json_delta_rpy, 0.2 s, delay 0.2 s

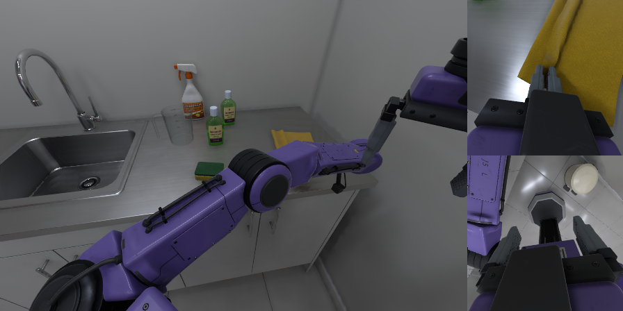R 422 -42 300, 0 0 -100, 0 -100 0, 94. L 679 149 32, 25 73 -64, 74 -57 -36, 10. Camera 120 50 478, 64 45 -63, 58 -82 0

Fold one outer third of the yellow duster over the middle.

{"left": {"position": {"x": 8.0, "y": 12.8, "z": 11.8}, "rotation": {"roll": -1.5, "pitch": -0.5, "yaw": -2.7}, "grip": 0.35}}
